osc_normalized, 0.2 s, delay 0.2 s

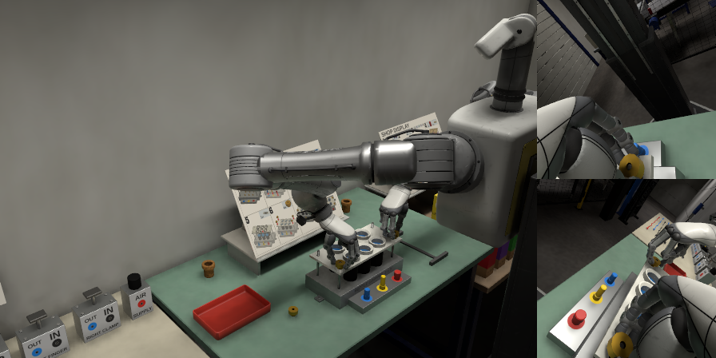R 401 -135 146, -1 -1 -100, -6 100 -1, 21, tips 15 30 134, 26 69 135, 6 66 135, -11 47 60. L 401 124 147, 0 -1 -100, 87 50 0, 22, tips 15 -31 134, 26 -69 136, 7 -69 135, -11 -46 60. Base. Camera -432 1122 1016, 69 -59 -42, -66 -75 -1

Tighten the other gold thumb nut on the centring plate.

[0.002, -0.001, 0.001, 0.012, -0.006, -0.335, 0.88, -0.007, -0.002, 0.000, 0.000, 0.000, 0.000, 0.000, 0.000, 0.000, 0.000, 0.000, 0.000, 0.001, 0.001, 0.000, 0.000, 0.002, -0.554, 0.88, 0.000, 0.000, -0.006, 0.000, 0.000, 0.000, 0.000, 0.000, 0.000, 0.000, 0.000, 0.000, 0.000, 0.000, 0.000]
